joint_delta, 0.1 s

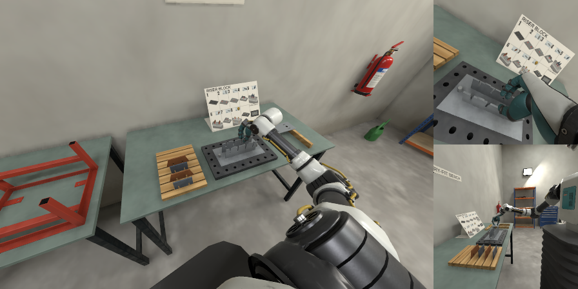R joints 11 56 99 50 -66 24, 500 -491 124, 7 13 -99, 97 -23 4, 18, tips 15 30 124, 24 63 125, 7 64 125, -10 40 66, -21 39 59. Torso joints 373. Base. Head -32 42. Camera 73 -50 636, 62 -39 -68, -53 -85 1

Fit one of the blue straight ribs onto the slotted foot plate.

R509515509514487508501t500500500i500501500m500500500r500500499l500500500 B500500500
